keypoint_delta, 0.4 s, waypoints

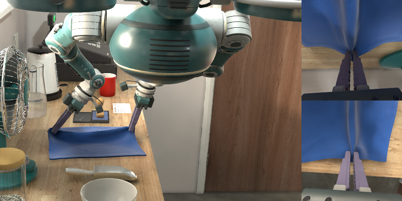R -37 643 1637, -27 96 10, -16 -15 98, 6. L -305 643 1582, -59 80 -12, 22 2 -97, 5. Camera 697, 2 31 95, 100 -5 0

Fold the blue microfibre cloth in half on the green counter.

R489468523469487533464480520 L490461490502498487497496476
